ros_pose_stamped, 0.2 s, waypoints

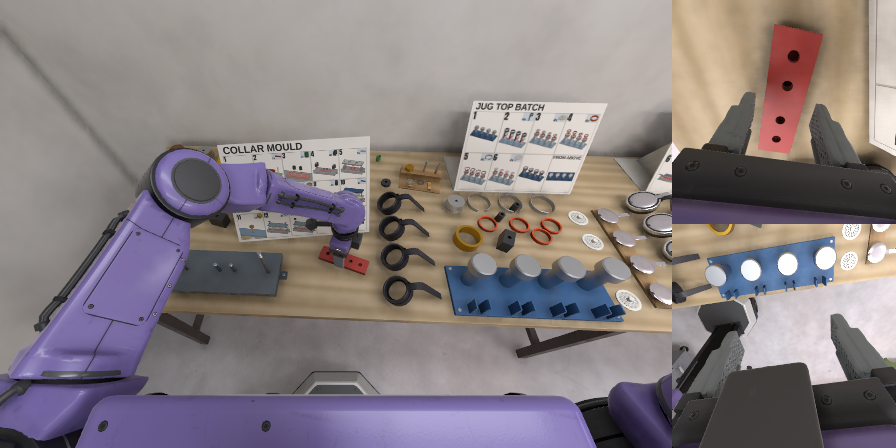R 401 -583 1278, 0 0 -100, 0 -100 0, 94. L 489 -22 843, 0 0 -100, 93 -37 0, 58. Base. Head 0 55. Camera 122 -1 1520, 57 0 -82, 0 -100 0
right_pose: {position: {x: 0.4014, y: -0.5834, z: 1.2777}, orientation: {x: 1.000, y: 0.000, z: 0.001, w: 0.000}}
right_gripper: {position: 0.0940}
left_pose: {position: {x: 0.4894, y: -0.0220, z: 0.8428}, orientation: {x: -0.827, y: -0.562, z: 0.000, w: 0.002}}
left_gripper: {position: 0.0580}
base: {forward: 0.0000, left: 0.0000, turn_left: 0.000}
head: {pan: 0.000, tilt: 0.959}

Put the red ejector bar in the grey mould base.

right_pose: {position: {x: 0.4018, y: -0.5830, z: 1.2778}, orientation: {x: 1.000, y: 0.000, z: 0.000, w: 0.000}}
left_pose: {position: {x: 0.4897, y: -0.0244, z: 0.8191}, orientation: {x: -0.823, y: -0.567, z: 0.000, w: 0.001}}
base: {forward: 0.0002, left: 0.0000, turn_left: 0.000}
head: {pan: -0.001, tilt: 0.952}
